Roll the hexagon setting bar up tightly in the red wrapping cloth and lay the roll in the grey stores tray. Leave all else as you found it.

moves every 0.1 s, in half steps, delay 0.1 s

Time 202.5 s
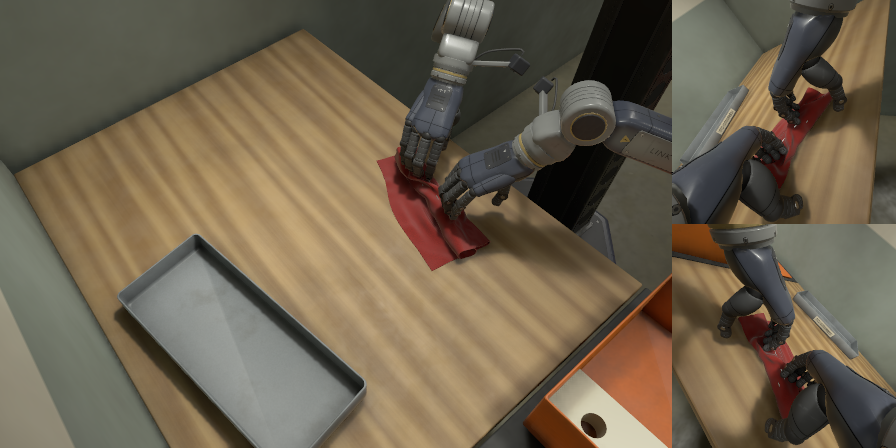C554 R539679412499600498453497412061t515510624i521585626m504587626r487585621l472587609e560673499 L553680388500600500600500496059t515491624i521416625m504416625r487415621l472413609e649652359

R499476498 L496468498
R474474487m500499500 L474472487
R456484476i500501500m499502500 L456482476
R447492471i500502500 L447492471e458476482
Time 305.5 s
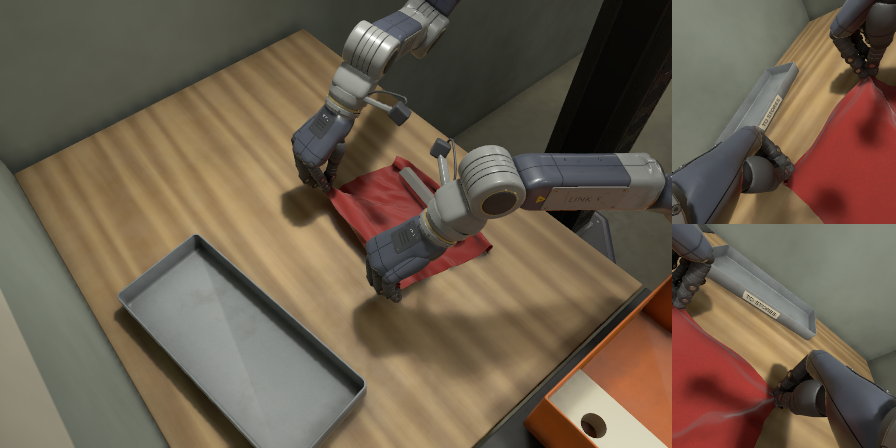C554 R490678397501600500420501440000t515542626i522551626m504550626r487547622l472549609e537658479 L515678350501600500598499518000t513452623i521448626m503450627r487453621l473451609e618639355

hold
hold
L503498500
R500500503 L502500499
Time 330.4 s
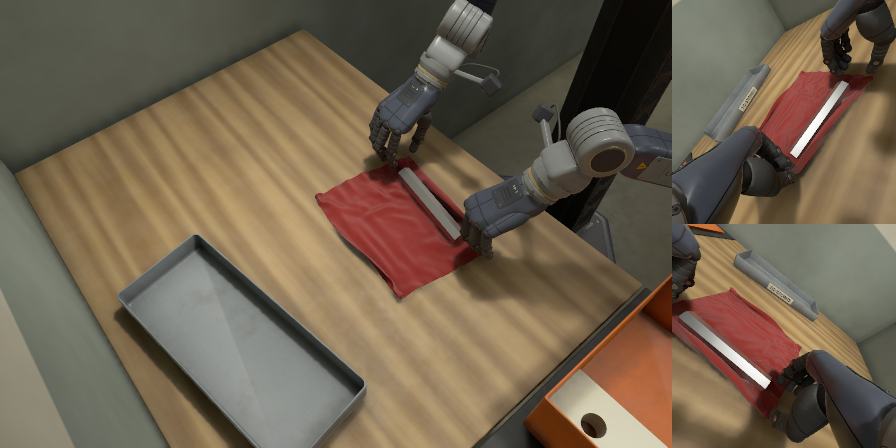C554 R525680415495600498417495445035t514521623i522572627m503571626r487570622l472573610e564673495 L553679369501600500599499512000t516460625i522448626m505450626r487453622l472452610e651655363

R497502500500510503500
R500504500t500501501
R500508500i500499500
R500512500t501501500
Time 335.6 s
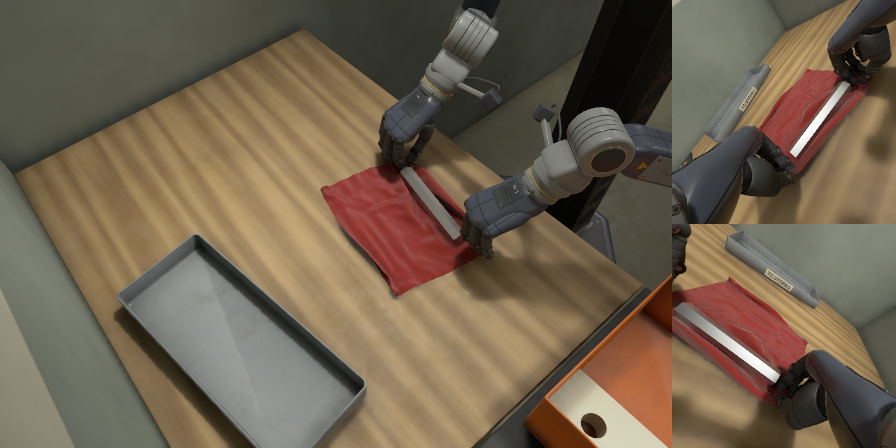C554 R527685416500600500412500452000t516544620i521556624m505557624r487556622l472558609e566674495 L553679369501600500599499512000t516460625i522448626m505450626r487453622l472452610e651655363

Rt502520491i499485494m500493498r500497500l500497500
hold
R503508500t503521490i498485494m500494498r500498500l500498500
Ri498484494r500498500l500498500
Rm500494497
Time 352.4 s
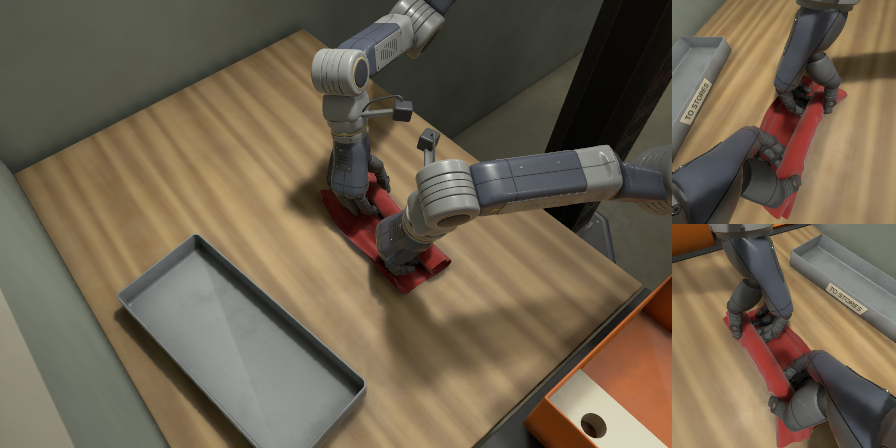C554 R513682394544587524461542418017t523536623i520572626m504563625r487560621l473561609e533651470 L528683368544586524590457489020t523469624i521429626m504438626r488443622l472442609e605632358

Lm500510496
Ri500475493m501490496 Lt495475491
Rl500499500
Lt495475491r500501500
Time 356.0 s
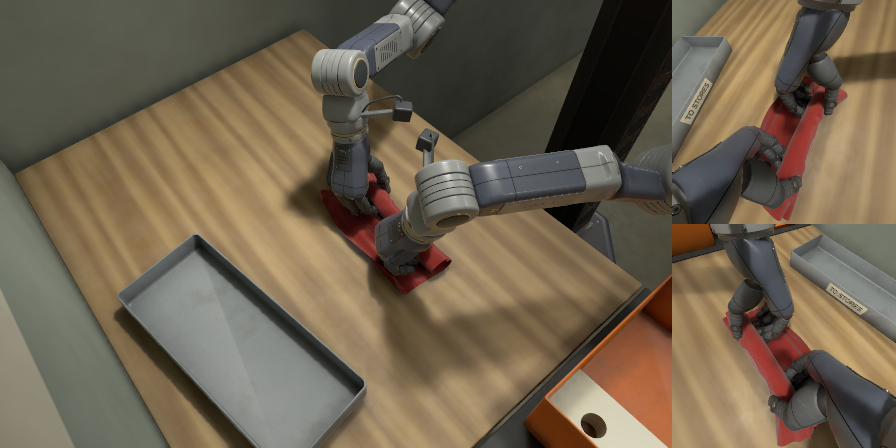C554 R513682394544587524461542418016t524536623i519571626m504563625r487559621l473560609e533651470 L527683368544586524590457490020t523470624i521430626m504439626r488444622l472442609e605633358

Ri501477493
L501498502500500500500
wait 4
Rt497523490i500479494m500493497r500501501l499501500 Lt496479493i500515496m500507497r500498500l500498500
R501498504t494507497i500490497m500502499r500509501l499509501 L506498501500502500500t494493497i500506498m500497499r500491501l499490501
Rt492486501i501504499m500514500r500519501l499516501 L506496501500504500500t492510500i500493500m500489500r500479500l499482501
Rt491477502i501510500m500518501r500517500l500515501 L504498499t492517500i500489500m500484500r500477499l500479500
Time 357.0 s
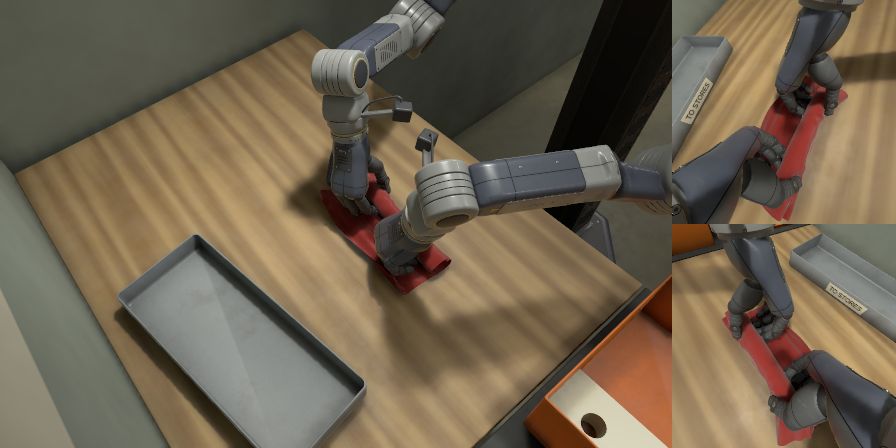C554 R513682394544587524461542418016t524536623i520571626m504563625r487560622l472563610e533651470 L527683368544586524590457490021t523470624i521430626m504439626r488442622l472439610e605633358

Rt492475502i501511500m500517501r500516500l500513499 Lt493519500i500489499m500484500r500479499l501485499
Ri501508500m500514501r500517500l501509499 Li500493499m500483499r500482500l501491499
Rt499495500i500503500m500512501r500516500 Lt499504500i500498500m500485500r500485500
Rt501501500m500511501r500515500 Lm500487500r499487500
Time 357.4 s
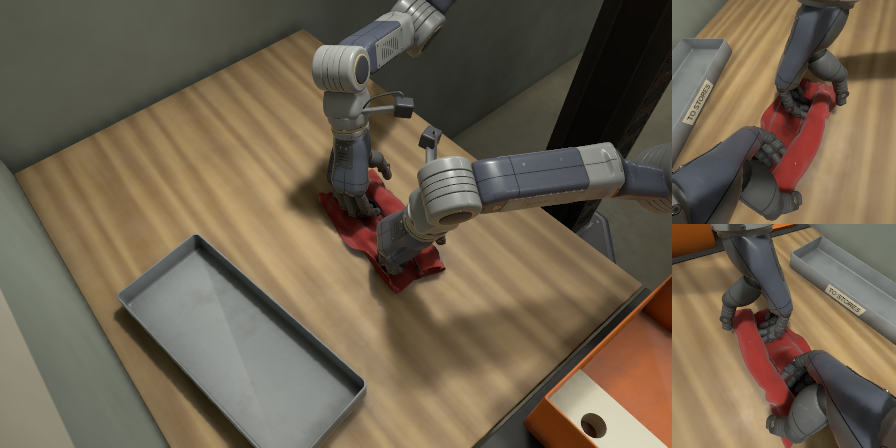C554 R513681395543587524461542418053t514511625i521582626m504577625r488575621l472581610e532651470 L528682368544587523590457489052t515488624i521418625m504424624r488424620l472418610e605632358

Rt501502500i500499500r499514500 Lt500498500m499489501r499488501
Rm500509501 Lr499489501
Rm499508501r499512501
R497512500i500499500m499507501 L497510500502500499500m499492502r498489501
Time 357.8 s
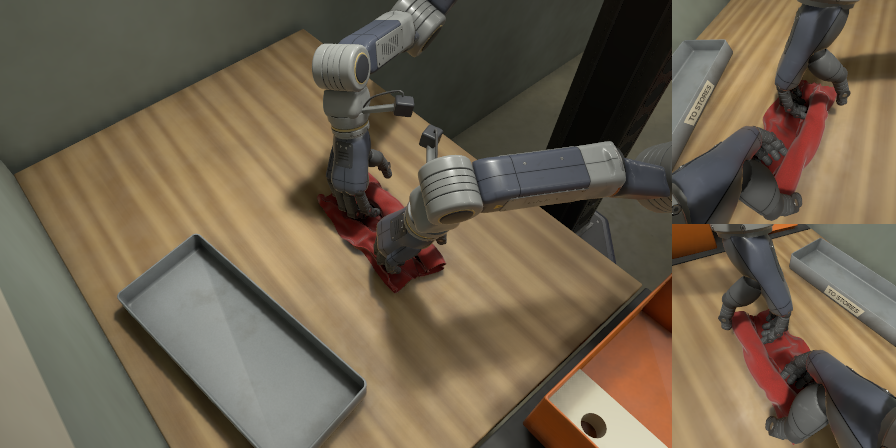C554 R513681395543587523461541418055t515512625i521582626m505582625r488582620l473583609e532651470 L528681368544587523590458489055t515488624i521418626m504418624r488419620l472416610e605632358

R497512500502500499500r498511501 L494512499500500503500r498489502
R499512498498500504500m499506501 L494510499496500508500
R498512497496500508500 L497510500493500511500m499493502
R496510498496500511500m499505502r498510501 L497510500493500511500r498490502
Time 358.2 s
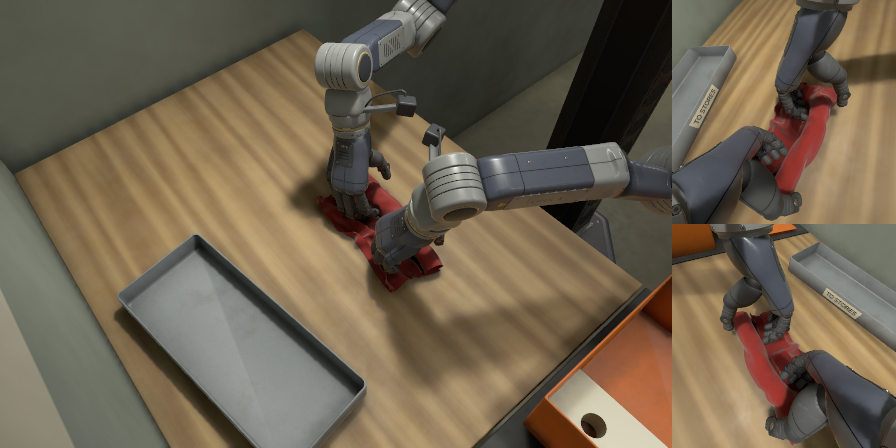C554 R513681394540589521459538417055t515512625i521581626m504583625r488583621l473583609e533651471 L527681367539590521592462490055t515488624i521418626m504416625r488417621l472416610e607633357

R497508500494500512500 L497508500495500509500m499495502
R497508500495500509500m500503502r498508501 L497508500495500509500
R496508498496500508500m500503501r498505501 L496508501495500509500m500497501r499494500
R496506498496500508500m500502501 L496506501496500508500
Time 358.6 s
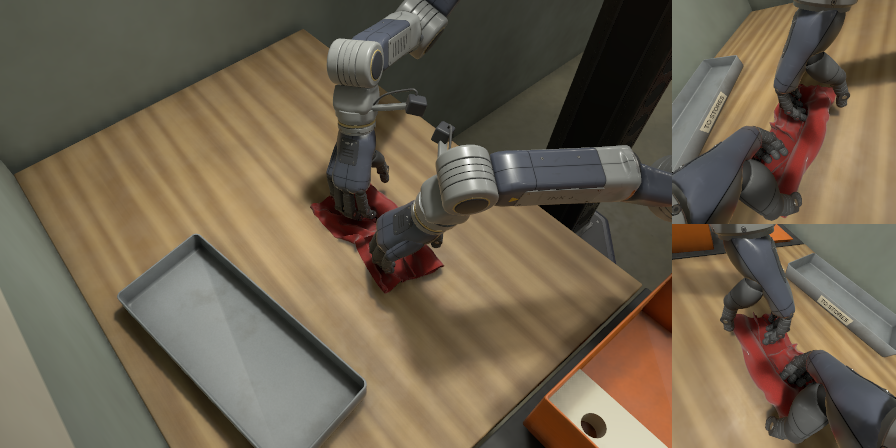C554 R511681393531593517457530415055t515512625i521581626m504584626r487587622l473583609e534654473 L526681367530594516595470492056t515488624i521418626m504415626r487414623l472416610e611636356

R498506497496502508500m500502500r499502501 L496506501498500507500m500498500r500497500
R498504497497502505500m500501500r500501501 L497504500498500504500m500499500r500499500
R499504498498500504500r500500501 L497502500498500504500r500501500
R497504500498500504500m500501500r500499500 L497502500498500504500m500499500
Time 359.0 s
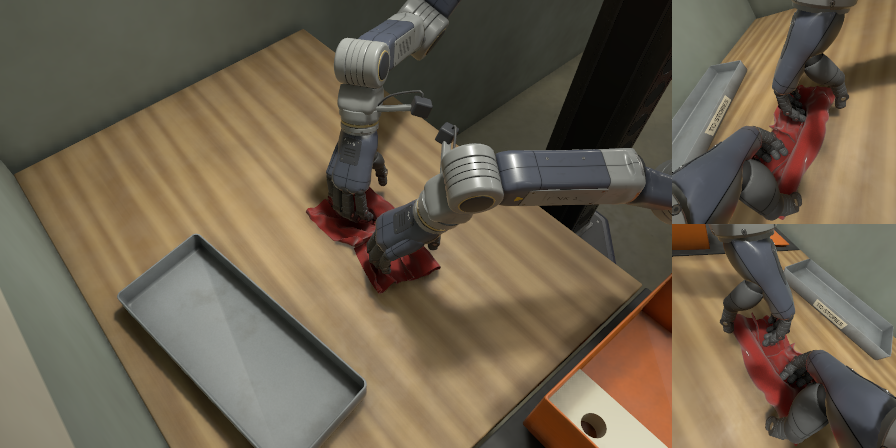C554 R510682392526596514454525415055t515512625i521581626m504584626r486586623l473583609e535655474 L524682367526596513597475493055t515488624i521419626m504416626r487412622l472416610e613637356

Rm500500499 L498502501m499500500r500502500
Rr500499499 L500500503498500501500m500501500r501504499
R501500502500500500500m500499500r501499499 Lr501504499
R501500502r501499499 Lm500501500
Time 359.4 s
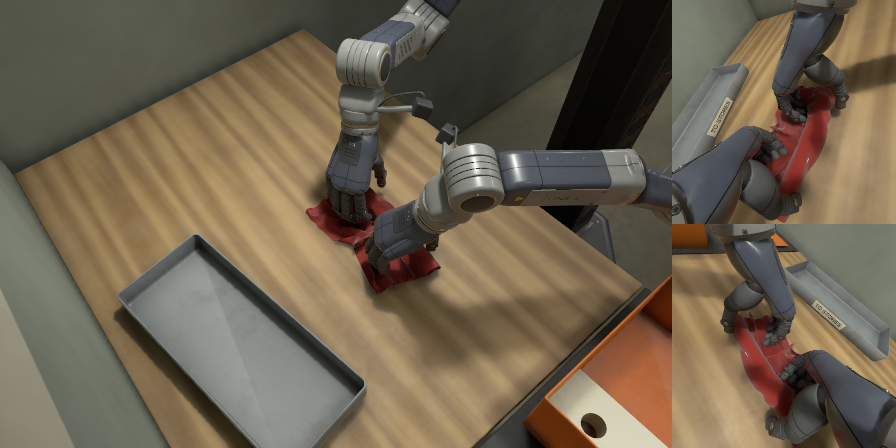C554 R510682392524596513454524414055t515512625i521581626m504583625r487584622l473583609e536656475 L524682366524596512597477493055t515488624i521418626m504417626r487416622l472416610e613638356

Rr501499500 Lr500502500
R501498502m500499500r500498500 L502498503
R501486502 L502486503m500501499
R502474503498500501500 L503474500
R504470505495500507500 L506470501497500505500
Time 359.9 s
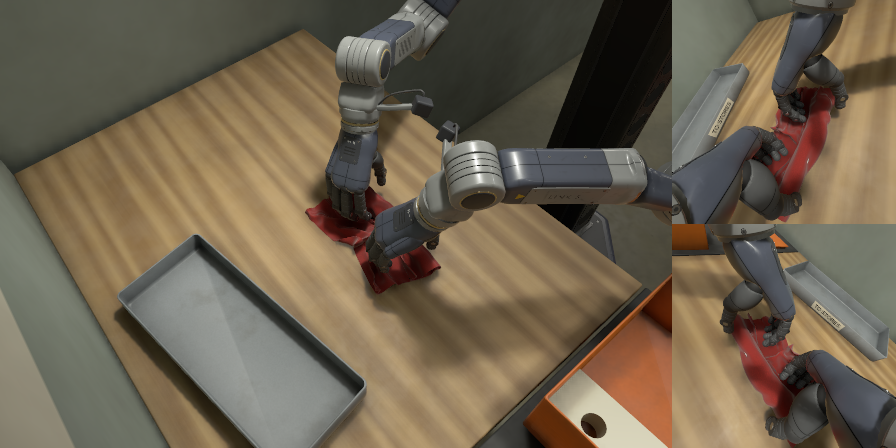C554 R510680392524596513454524414054t515512625i521581626m504582625r487582622l473583609e535656475 L524680367524596512597477493054t515488624i521419626m504418625r488418621l472416610e614638356

R505472509493500513500 L510472500493500513500
R508472517487500523500 L517472499489500521500e544512488
R508470519484500528500 L522472498485500527500
R508476517487500526500 L519476498486500524500
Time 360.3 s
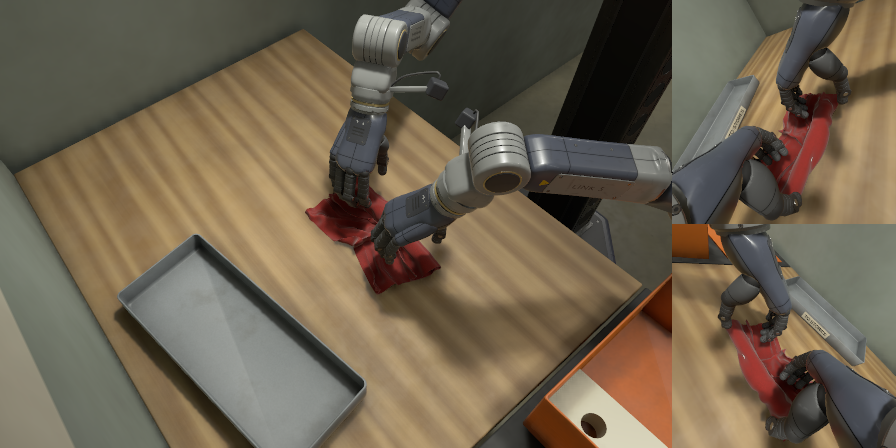C554 R510674394511599506452510413054t515512625i521581626m504582625r487582622l473583609e537658478 L526674366512599506599489494054t515488624i521419626m504419625r488418621l472416610e619639354

R504484512491500517500 L513482500491500517500
R502492506496500508500 L506490501496500508500
L501498502
L501500502500500500500
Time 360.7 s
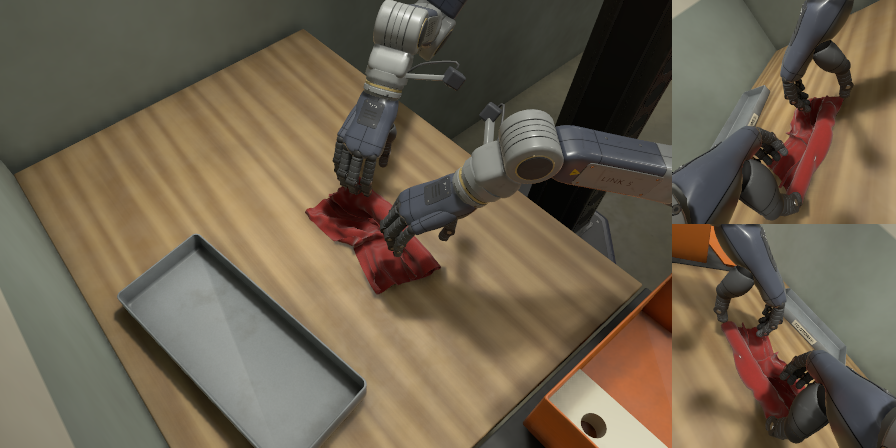C554 R511671396500600500451500413054t515512625i521581626m504582625r487582622l473583609e540662482 L528671365501600500600499495054t515488624i521419626m504419625r488418621l472416610e627642354

hold
R501500502t500496500i500505500m500504500r500504500l500505500 L501500502t500504500i500496499m500496500r500495500l500495500
R496508501500500497500t500488500i500513500m500513500r500513500l500510498 L497508500500500497500t500513500i500487499m500487500r500487500l500491498
R490516497503500495500t500488500 L492516496503500495500i500488500l501492498
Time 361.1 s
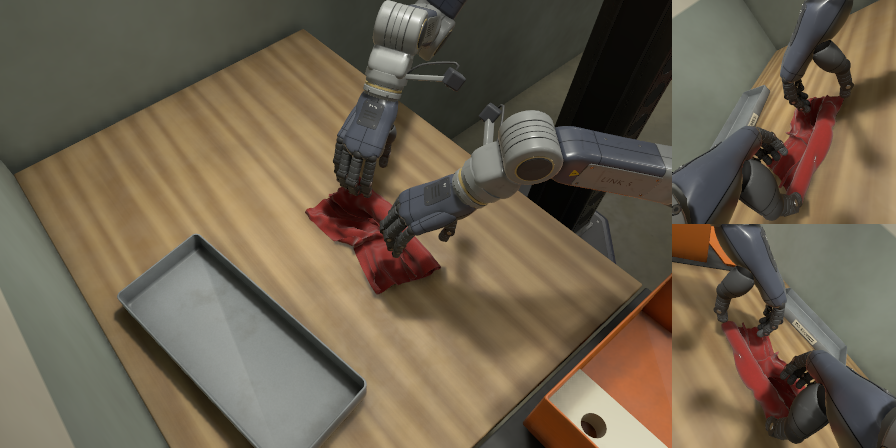C554 R511671396500600500451500413058t515510625i521584626m504584625r487584622l472587610e540662482 L528672365501600500600499495058t514489624i521417625m504417625r488416622l472413610e627642354

R486520496503500495500l500506498 L491520495505500493500l500494498
R486520496502500493500 L492522493504500492500m500497500
R489520496502500493500l500502499 L493522495502500493500
R490522497503500495500 L495520497502500496500
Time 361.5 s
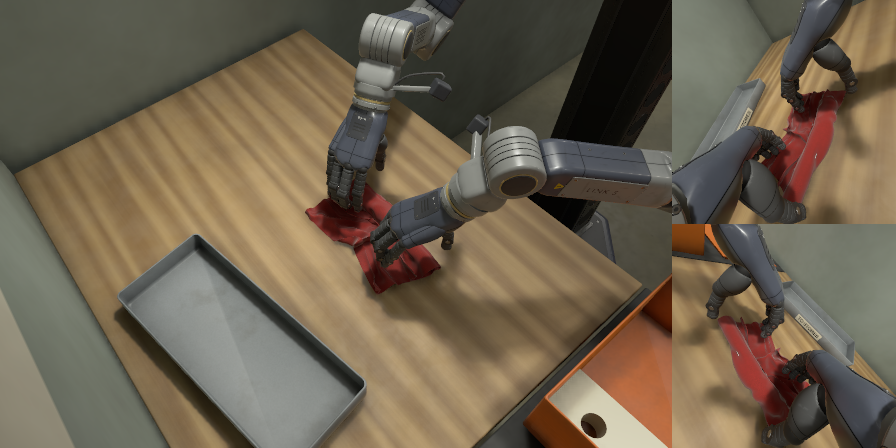C554 R508676394506600503451505413079t515500625i521594626m504594625r487595622l472595607e539661481 L526677364507600503600493495079t514501624i521406626m504406625r488406621l472405607e624642354

R494522499 L496520498
R498520501 L500520500
R501518502l500499501 L501518502500500500500
R501516502 L501516502
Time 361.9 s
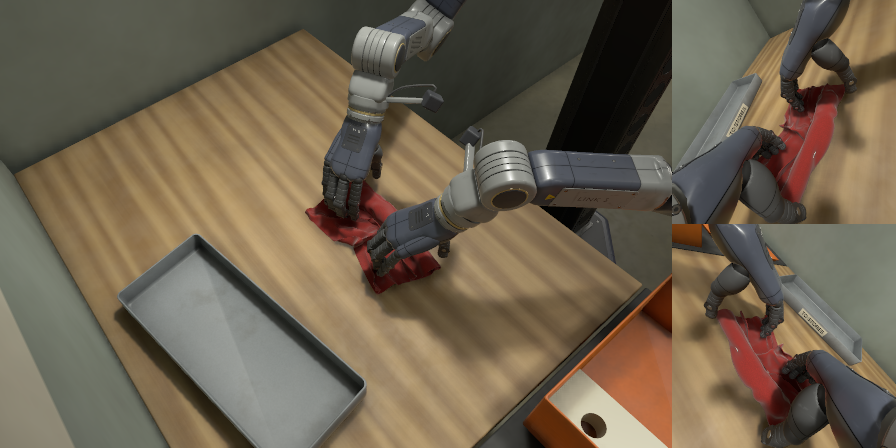C554 R507681394508600504451507413080t515499625i521594626m504594625r487595622l472595607e540661481 L525681363508600504600492494080t514501624i521406626m504406625r488406621l472405607e623643356

R501512502l500500501 L501512502
R501508502l500501500 L501508502
R501504504 L503504500
R502502506 L506500501
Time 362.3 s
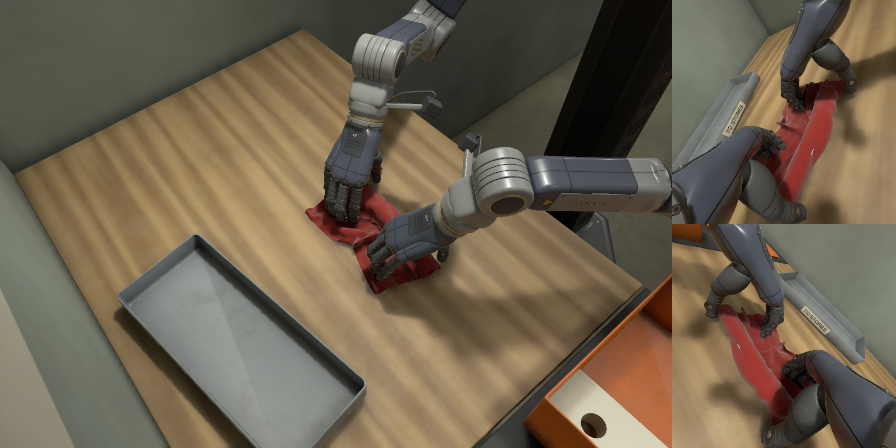C554 R507684394508600504451507413080t515499625i521594626m504594625r487595622l472595607e541662481 L525684363508600504600492494080t514501624i521406626m504406625r488406621l472405607e623644356

R502500509 L509500498e503494495
R501500512 L510500497
R503500513m500499500 L512500496
R503500513 L513500497m500501501
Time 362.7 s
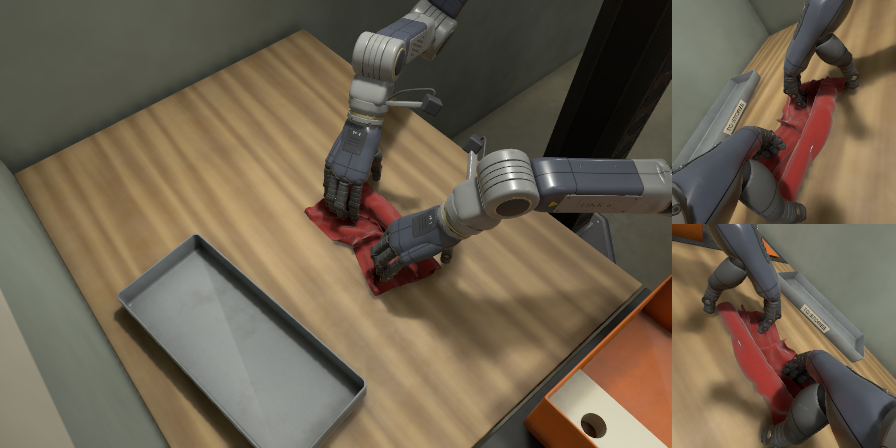C554 R507684396507600504451507413080t515499625i521594626m504595625r487595622l472595607e541662483 L526684362508600504600492495080t514501624i521406626m504405625r488406621l472405607e625644356

R503500513 L512500496
R503498510 L510500497
R502498509 L509500498
R501500507
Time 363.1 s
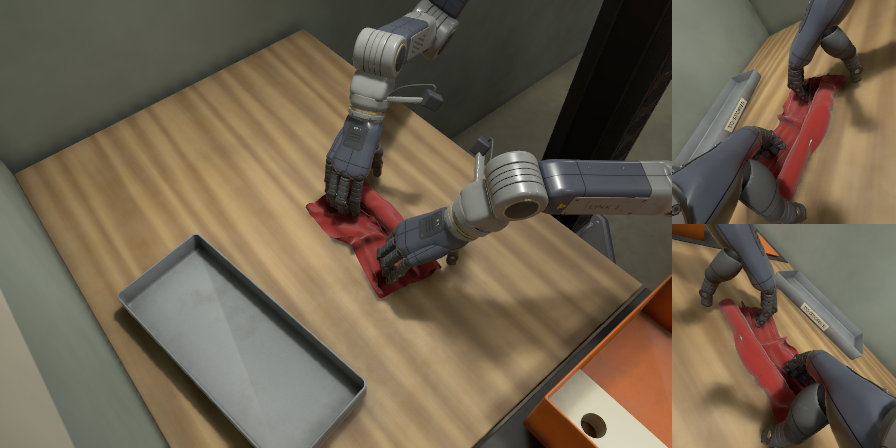C554 R507684398507600504451507413080t515499625i521594626m504594625r487595622l472595607e542663484 L528684361508600504600493494080t514501624i521406626m504405626r488406621l472405607e627644356

L503500500
Lm500502500
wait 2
L504500499
R499500506 L505500496
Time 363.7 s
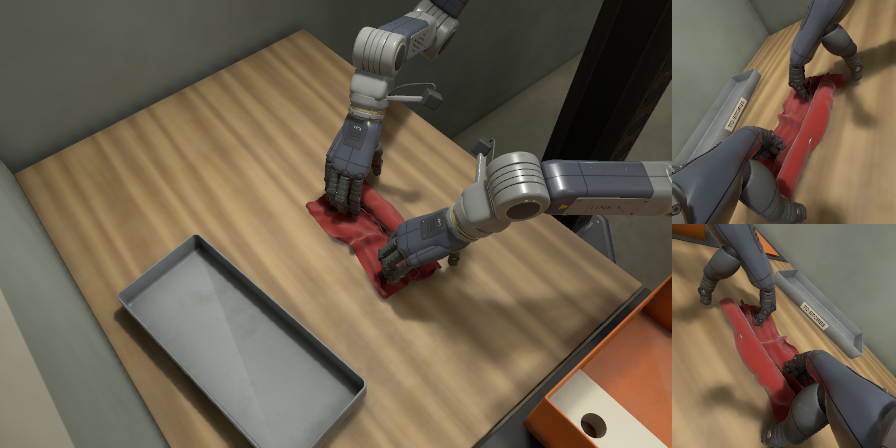C554 R507684399507600504451507413080t515499625i521594626m504594625r487595622l472595607e543664485 L529684361508600504600492494080t514501624i521406626m504406625r488406621l472405607e627644356

R499500508 L505500496
R497500510 L506500495m500501500
R497500510 L506500495
L505500496
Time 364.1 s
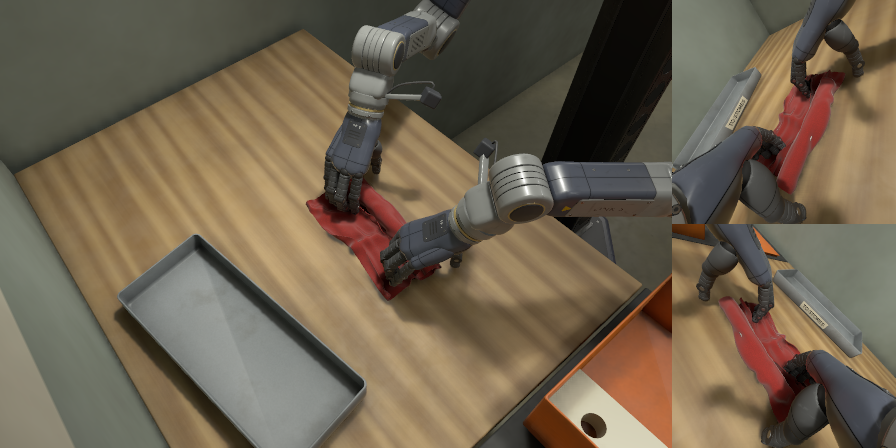C554 R507684400507600504451507413080t515499625i521594626m504594625r487595622l472595607e543664485 L530684360508600504600492494080t514501624i521406626m504406625r488406621l472405607e628645356

R499500506m499500500 L503500498
hold
hold
Lm499500500
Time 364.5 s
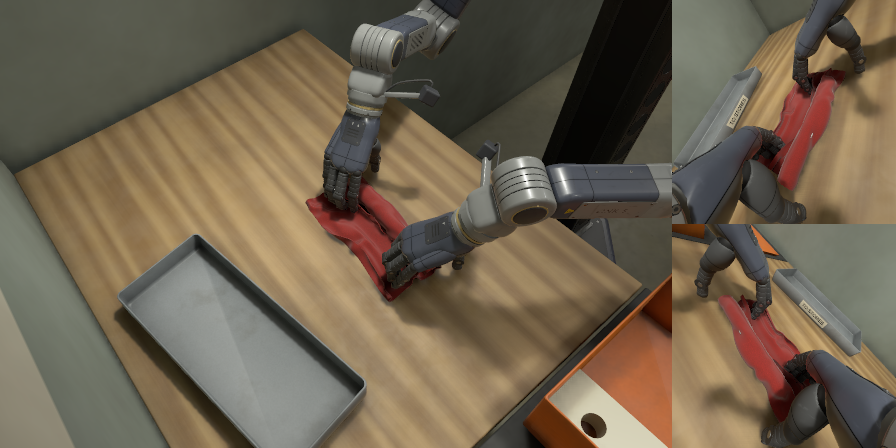C554 R506684401507600504451507413080t515499625i521594626m504595625r487595622l472595607e543664486 L530684359508600504600492494080t514501624i521406626m505406625r488406621l472405607e628645355

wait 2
R501480502t500495500i500505500m500506500r500505500l500504498 L501482502t501494500i500504500m499505500r500505500l500503501
R501460502e477484493 L503462500
R508448497 L503448498t500494500i500504500m500505500r500505500
R517450492497504502500m500501500 L509446493t500495500i500504500m500505500r500505500l500505501
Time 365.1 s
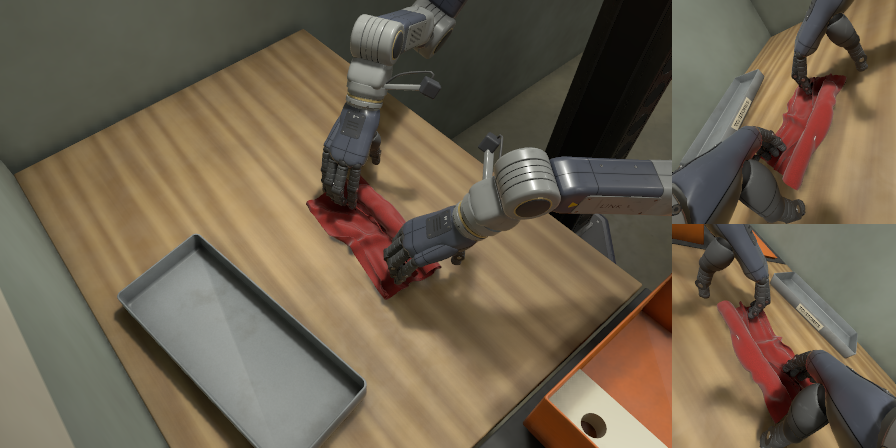C554 R506678401507600504451507413089t515495625i521599626m504600625r487599622l472599605e541663485 L531679359508600504600492494071t515496624i521409626m504410625r488410621l472408608e628643354

R535472480487516513500m500499500 L523452477498500501500i500504500
R555496470480528523500 L538460458498500504500t500499500i500500499m501500500r500504500l500505501
R570512460475534527500 L550466443497498505500t500493500i500503500m500501500r500501500l500501500e546492487
R575518456474536528500 L555472437497498505500t500499500i500502500e550494489
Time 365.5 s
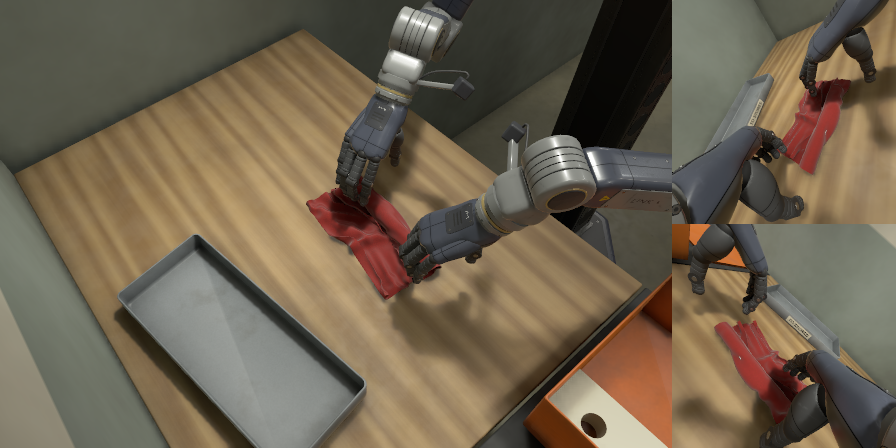C554 R515674395495600493438492422090t515494625i521599626m504599625r487600622l472599605e545665484 L536669352506600503600494495064t515492624i521412625m504413625r488415621l472413609e631640352

R573520457475534527500 L553476441497500505500e546498494
R564518462479530525500 L546480449497500505500e539498498
R547512473482522519500 L533484461498498504500e526498497
R530506484487516513500 L521490475e516498498
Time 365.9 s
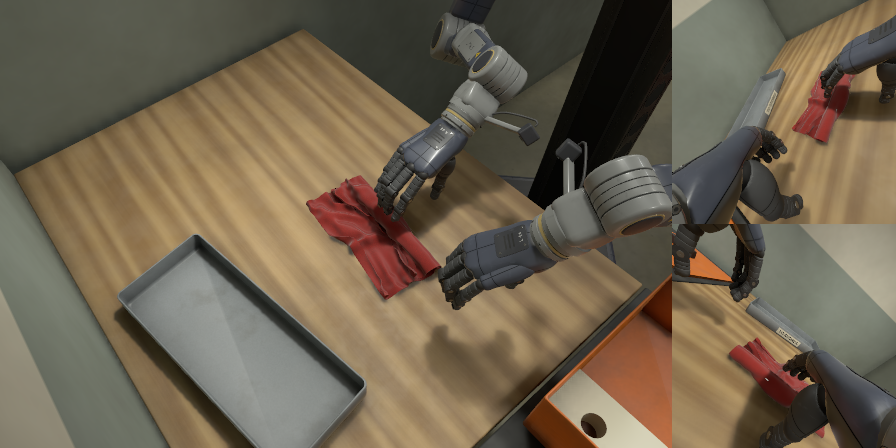C554 R529678385473594480426466442090t515494625i521599626m504599625r487600622l472599605e557670484 L547664339501600500600499496061t515491624i521415625m504414625r488415621l472413609e642639350

R515504493492508506500 L510494490
hold
R500500503500500500500
L500498503498500501500
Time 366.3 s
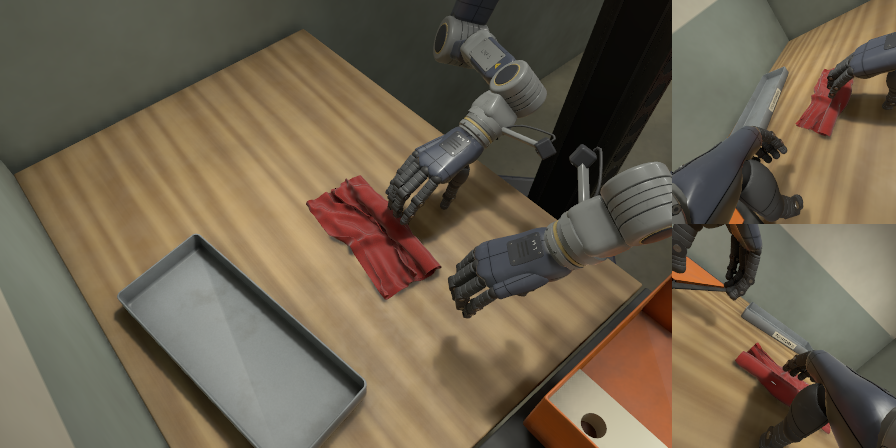C554 R532679383468592477425460448090t515494625i521599626m504599625r487600622l472599605e559671483 L549663336501600500600499496061t515491624i521415625m504414625r488415621l472413609e644639350

L501498502
hold
hold
hold
R498500504
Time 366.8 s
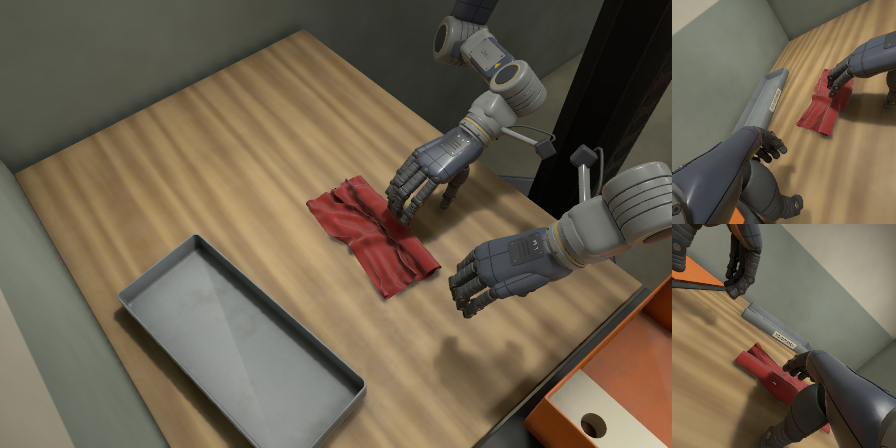C554 R532679383468592477425460448090t515494625i521599626m504599625r487600622l472599605e559670482 L549663336500600500600500496061t515491624i521415625m504414625r488414621l472413609e645639350

hold
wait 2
Rt505503501i500503499m500501500
Rt531520501i501515494m500509500r500504499
Rt554549488i503528487m500525496r499515497l498505497
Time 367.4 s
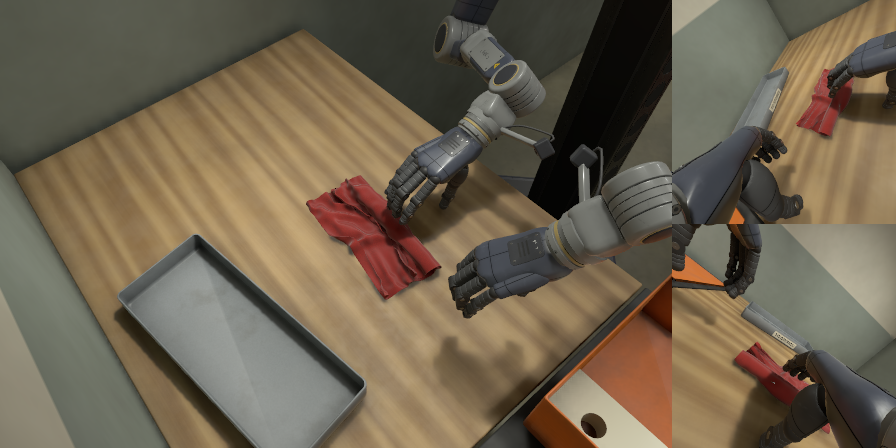C554 R531679383468592477425460448090t516495625i521599625m504599625r487600622l472599605e559671483 L549663336500600500600500496061t515491624i521415625m504414625r488414621l472413609e644639350

Rt553574469i504535478m500539488r497526491l494511493
Rt520584453i504530477m501542479r496533484l491517488
Rt489566460m501525485r496528482l491516487
Rm501510491r498513490
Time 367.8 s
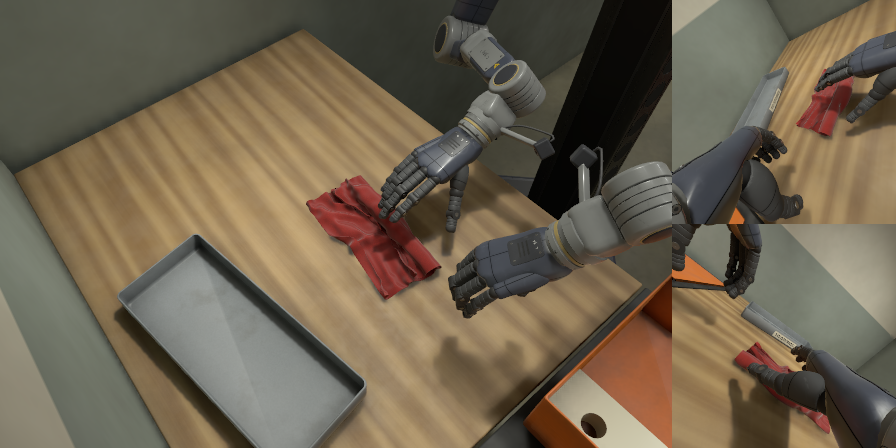C554 R531679383468592477425460448057t578566598i525636605m504639615r485626613l467610598e559671483 L549663336500600500600500496061t515491624i521415625m504414625r488415621l472413609e644639350

Rt487513492m500505494r499508492l497504495
Rt492504499r500505494
Rt520489497l499503496
Rt522488498r500502498l499503496
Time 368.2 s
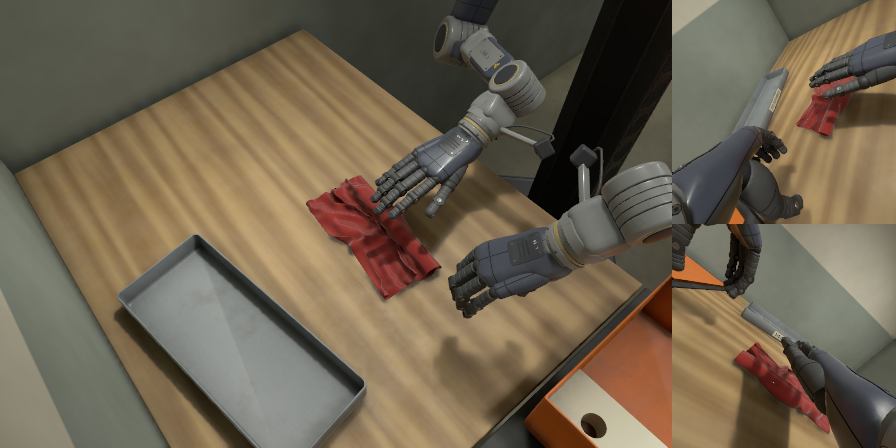C554 R531679383468592477425460448030t558602575i526643597m505652603r483643600l461618591e559671483 L549663336500600500600500496061t515491624i521415625m504414625r488414621l472413609e644639350

Rt524487495
Rt522484494l499503496
Rt517487494
Rt512489496
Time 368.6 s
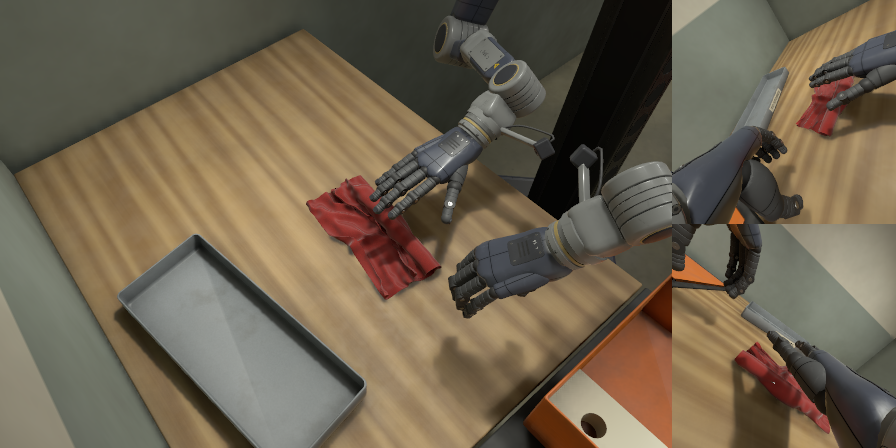C554 R531679383468592477425460448045t584588571i526643597m504653602r483645597l461619590e559671483 L549663336500600500600500496061t515491624i521415625m504414625r488415621l472413609e644639350

Rt511488496l500503496
Rt513485495
Rt514482493
Rt512483493l499503496
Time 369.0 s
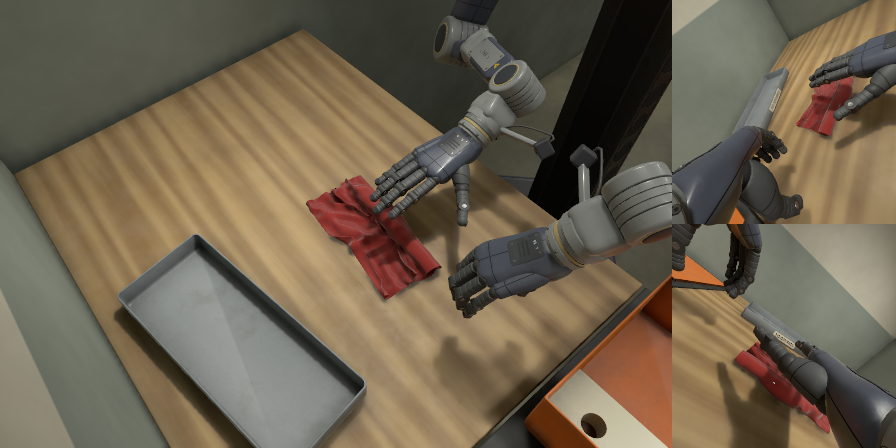C554 R531679383468592477425460448061t601572565i526643597m504653602r483645598l461620589e559671483 L549663336500600500600500496061t515491624i521415625m504414625r488415621l472413609e644639350

Rt509484493
Rt508484493l499503496
Rt508482492l499503496
R500510503t507480491
